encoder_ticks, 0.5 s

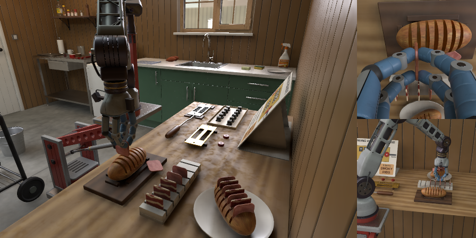R joints 51 26 103 0 52 -141, 626 -417 148, 0 0 -100, 0 100 0, 0, tips 18 -8 147, 18 9 146, -18 8 146, -18 -8 146. Torso joints 405. Camera 1030 -850 446, -42 83 -37, 89 45 1
2624,2339,3215,2050,2638,446,0,18,-8,147,18,9,146,-18,8,146,-18,-8,146,405

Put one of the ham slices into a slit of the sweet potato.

2646,2349,3228,2048,2615,426,0,18,0,143,18,-1,142,-18,-2,142,-18,1,142,405
